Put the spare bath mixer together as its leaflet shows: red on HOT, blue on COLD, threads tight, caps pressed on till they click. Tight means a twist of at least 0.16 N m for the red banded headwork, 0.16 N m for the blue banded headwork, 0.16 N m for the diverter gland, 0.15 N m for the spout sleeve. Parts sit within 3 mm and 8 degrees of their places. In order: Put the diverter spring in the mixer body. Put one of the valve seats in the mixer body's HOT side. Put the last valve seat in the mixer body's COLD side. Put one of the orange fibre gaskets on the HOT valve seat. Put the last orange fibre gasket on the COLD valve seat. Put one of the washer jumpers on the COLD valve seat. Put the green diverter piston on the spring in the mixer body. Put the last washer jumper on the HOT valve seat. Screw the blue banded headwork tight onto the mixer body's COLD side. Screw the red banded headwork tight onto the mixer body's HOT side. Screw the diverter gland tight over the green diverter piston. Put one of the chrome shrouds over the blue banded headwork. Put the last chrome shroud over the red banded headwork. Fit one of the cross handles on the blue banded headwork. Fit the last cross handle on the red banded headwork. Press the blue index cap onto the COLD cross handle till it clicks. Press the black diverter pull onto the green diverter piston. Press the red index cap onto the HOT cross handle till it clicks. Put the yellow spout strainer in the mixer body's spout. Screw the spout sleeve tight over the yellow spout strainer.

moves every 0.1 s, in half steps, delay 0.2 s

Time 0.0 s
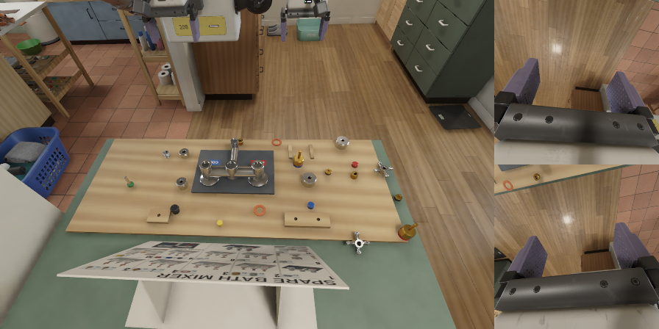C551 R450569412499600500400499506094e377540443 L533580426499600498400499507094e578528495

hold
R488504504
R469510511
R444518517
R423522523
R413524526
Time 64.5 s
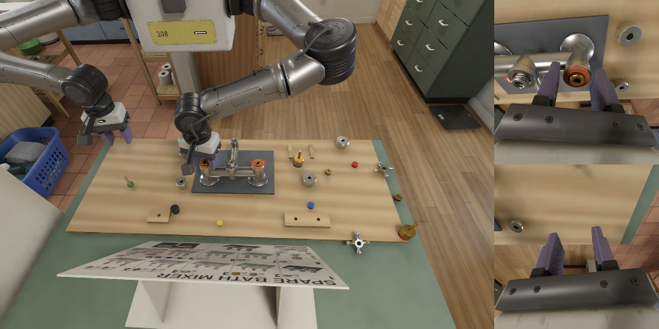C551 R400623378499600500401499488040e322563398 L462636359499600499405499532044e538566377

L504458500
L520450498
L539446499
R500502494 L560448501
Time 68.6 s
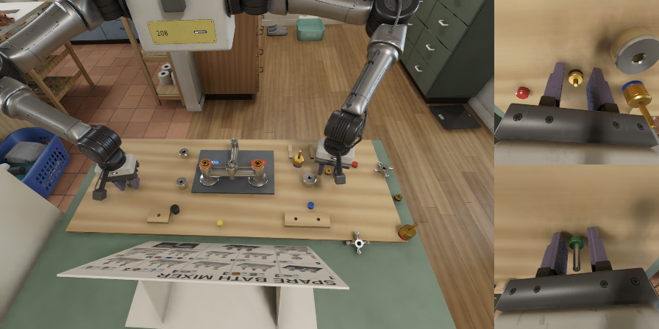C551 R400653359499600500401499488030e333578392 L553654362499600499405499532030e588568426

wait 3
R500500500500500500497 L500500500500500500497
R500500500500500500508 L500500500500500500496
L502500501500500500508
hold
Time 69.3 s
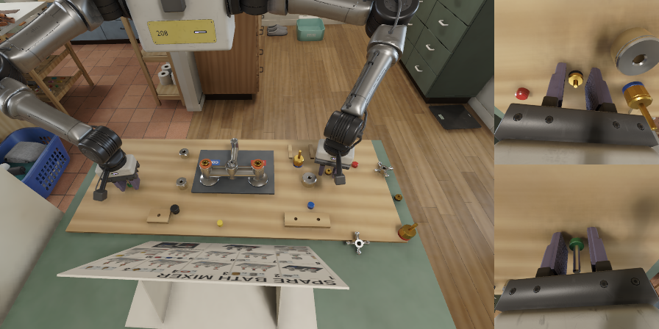C551 R400654359499600500401499488030e333579392 L553654362499600499405499532030e588568426

R500500500500500500497 L501500498500500500497
hold
hold
hold
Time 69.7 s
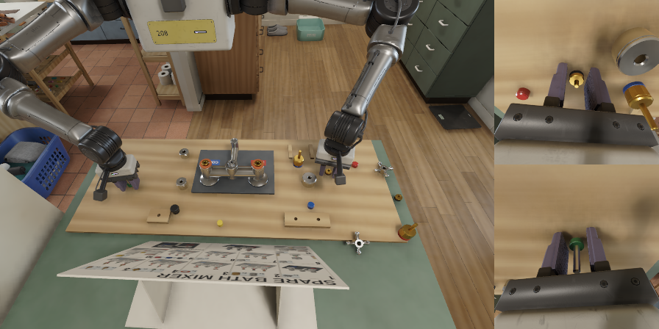C551 R400654359499600500401499488028e333579392 L553654362499600499405499532028e588568426

R500500500502500501497 L499500502500500500497
hold
R500500500500500500497 L500500500500500500497
hold
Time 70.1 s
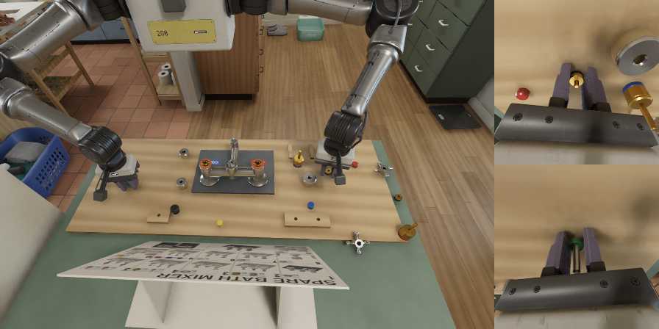C551 R400654359498600500401498488021e333579392 L553654362499600499405499532020e588568426

R500500500500500500497
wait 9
R500500500500500500495 L500500500500500500495
hold
hold
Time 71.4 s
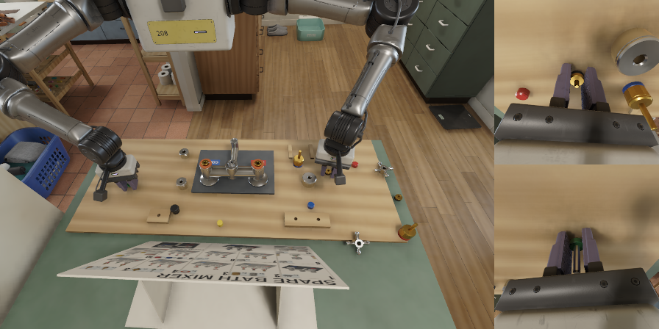C551 R400654359499600500401499488018e333579392 L553654362499600499405499532018e588568426

hold
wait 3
R500494500 L500494500
R502490501 L500488500
R502484501 L500482500
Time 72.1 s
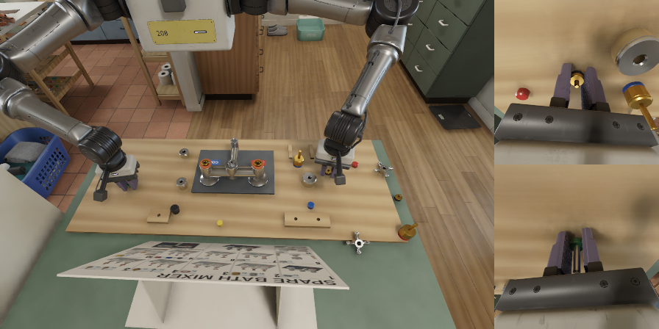C551 R400654359498600500401499488018e333579392 L553654362499600499405499532018e588568426

R499480502 L500474500
R500472500 L501464498
R500466500 L497456497
R504462502 L490450498
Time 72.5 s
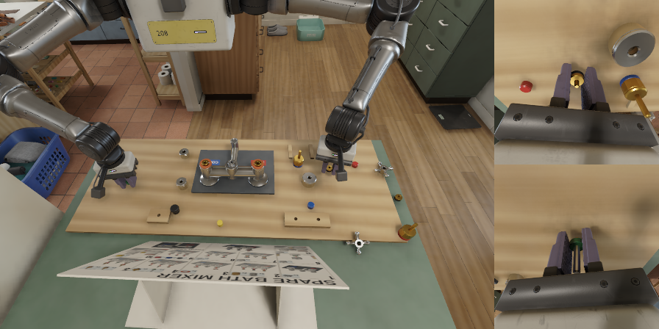C551 R400650359499600500401499488018e332577392 L553649362499600499405500532018e588567428

R507460503 L483444499
R512460503500498500500 L472444499
R516462504500494500500 L462446497
R520464504500490500500 L454450496e495484481
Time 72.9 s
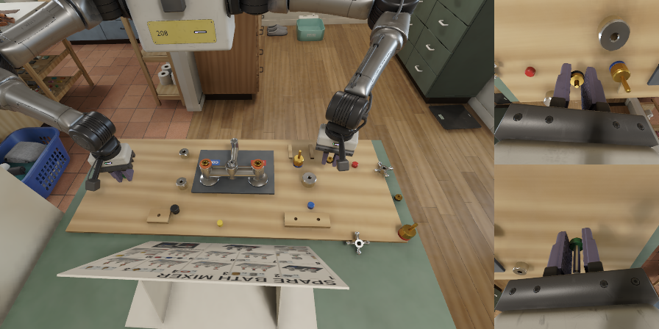C551 R401641359499600500401499488018e331573392 L551638362499600498405500532018e589565430

R523466503500488500500 L450456496e490482476
R524468504500486500500 L445462497e487486473
R526468506500484500500 L440470499e483488467
R524472506500484500500 L435474499
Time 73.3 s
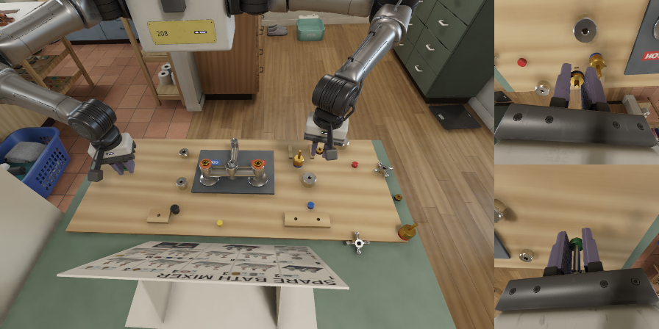C551 R406634360499600500402499480018e333569390 L540627361499600498405500532018e588562427

R522474505500486500500 L434476496
R522476505500490500500 L432480497
R518480503500494500500 L431486499
R512486503 L433488500
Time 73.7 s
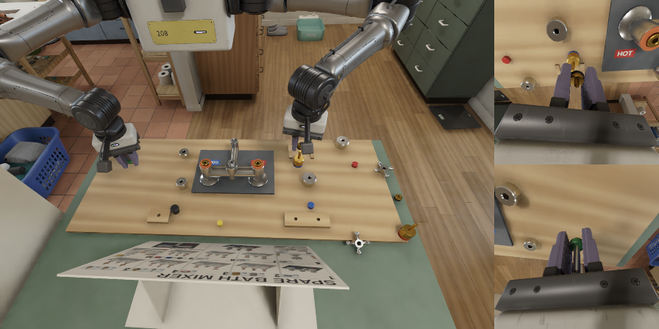C551 R411628362499600500405499469018e336566388 L526622361499600499405500532018e584559419

R507490503 L433488500e467488454
L431492499
R502498501 L432494497
L432496497
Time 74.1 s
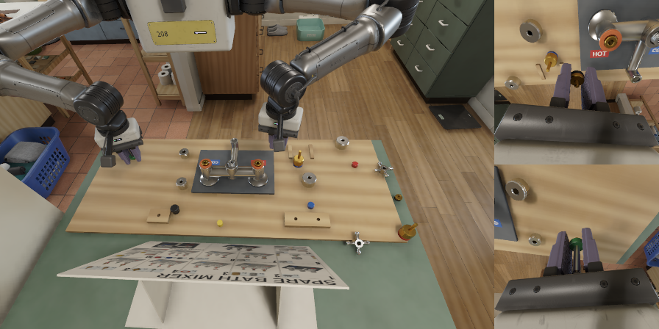C551 R413625362499600500405499468018e338565387 L512619361499600499405500532018e578558409

L431498499
L431500499
L432502497e452496454
L432504496e449496455
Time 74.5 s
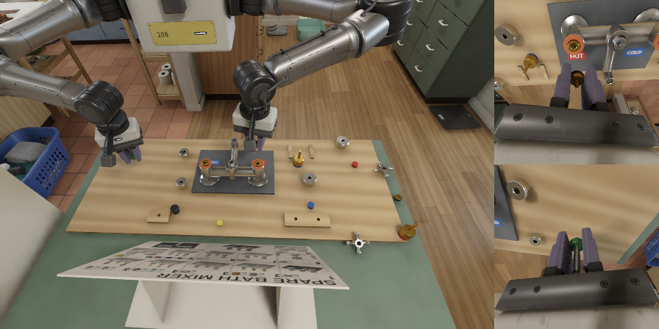C551 R413625362499600500405499468018e338565387 L497618360499600499405500532018e569557398

L432506496e446498458
Re500498500 L432510497
L433512500
L434516496
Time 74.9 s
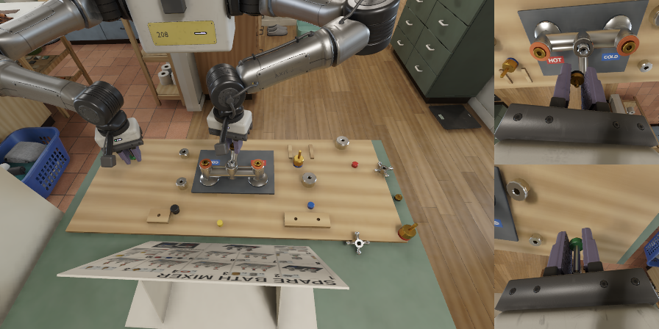C551 R413625362499600500405499468018e338565387 L482620360499600499405500532018e558556389

L438526498
L447524502
L460526503
L472524499
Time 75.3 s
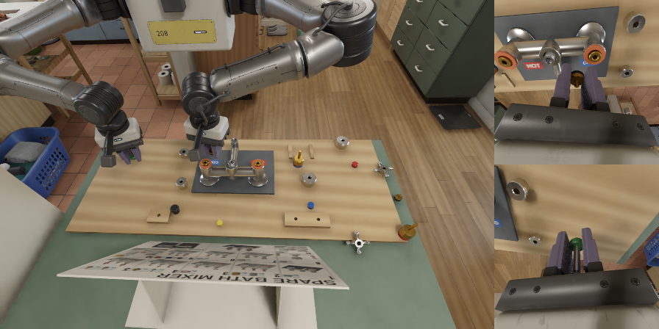C551 R413625362499600500405498468018e338564387 L468624359499600499405500532018e546558381

L481524499
L491520501
L497514501
L500506500
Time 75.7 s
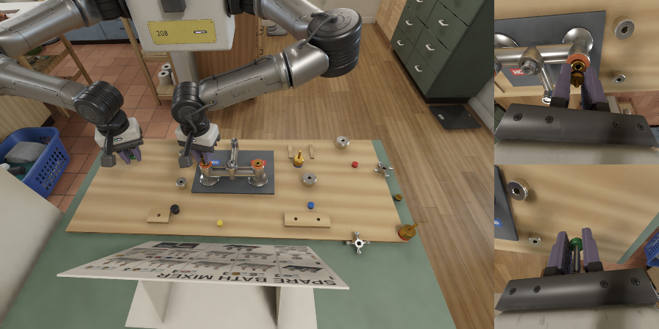C551 R413625362499600500405498468018e338564387 L462629359499600499405499532018e539562377

hold
hold
L500502500
L502506501
L502508501
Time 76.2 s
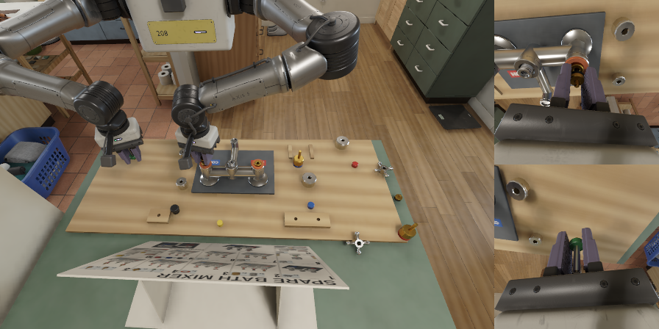C551 R413625362499600500405499468018e338564387 L462630359499600499405499532018e539563377

L500508500
L498508499
L498508499
L500506500
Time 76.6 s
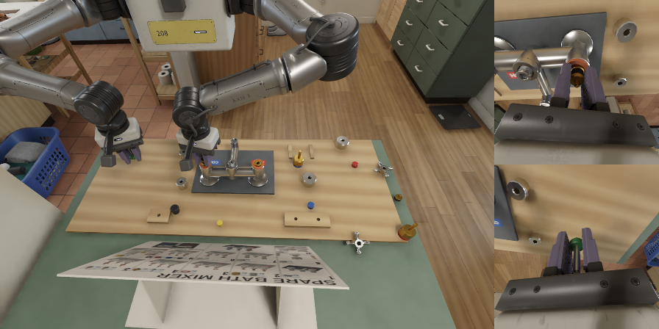C551 R413625362499600500405499468018e338564387 L462632360499600499405499532018e539564377

L502504501
hold
L500502500
hold
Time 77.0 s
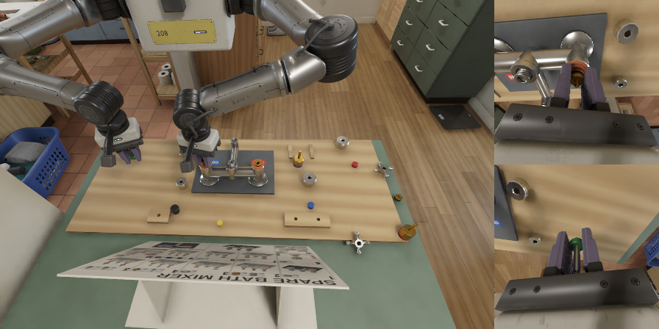C551 R413625362499600500405499468018e338564387 L462633360499600499405499532018e538564377

hold
L500500500500500500522
hold
hold
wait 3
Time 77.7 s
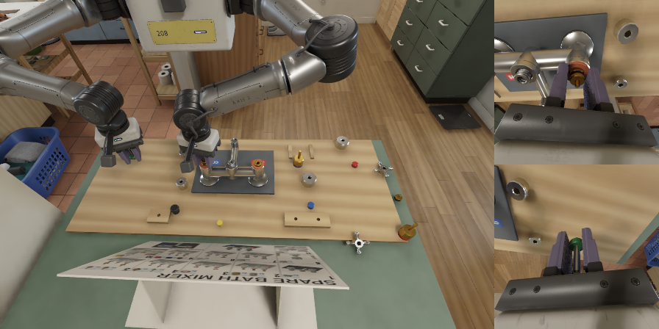C551 R413625362499600500405499468018e338564387 L462633360499600499405499532030e539565377

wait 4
L500496500
L500490500
L500478500
L501464498
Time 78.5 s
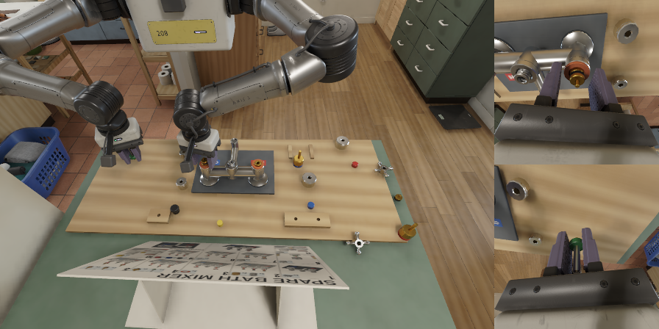C551 R413625362499600500405499468018e338564387 L462633360499600499405499532040e539564377

L510456496
L528454494
L553458492500496500500
L578468489502488501500
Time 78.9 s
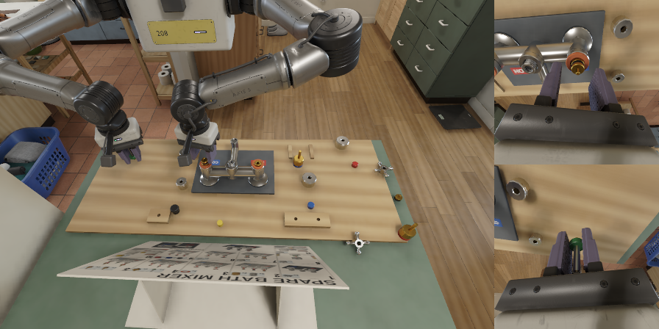C551 R413625362499600500405499468018e338564387 L463626359499600499405499532040e540561378

L590476488500480500500e572482545
Re500500500 L589480489501472498500e568484546
R502496501 L584484490501466498500e561492545
R505490498 L579488487500466500500e557494545
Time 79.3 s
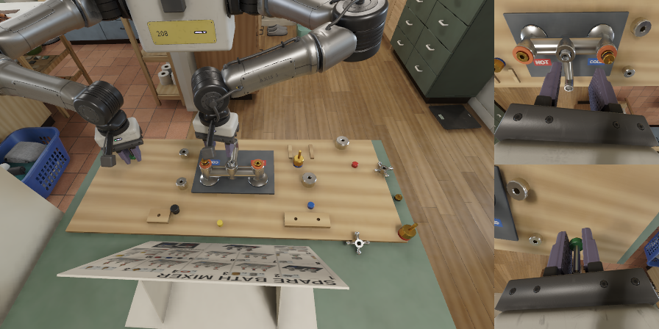C551 R413625362499600499405499468018e338565387 L478619357499600498403499524040e553556385

R515492500 L574496488500466500500e548500542
R526486500 L570494488500466500500
R535488499 L568496487500466500500
R543488501 L567498489501466498500
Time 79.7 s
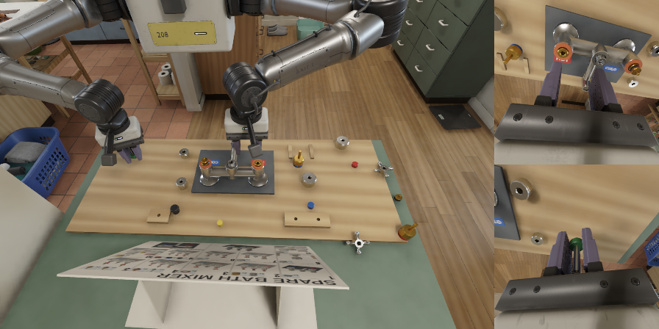C551 R415623362499600500405499468018e339564386 L496616355499600499400499499040e566555395

R554488501 L567500489501466498500
R562488498 L567502489500466500500
R566490497 L567502491500466500500
R567492500 L564502492500464500500e527498535
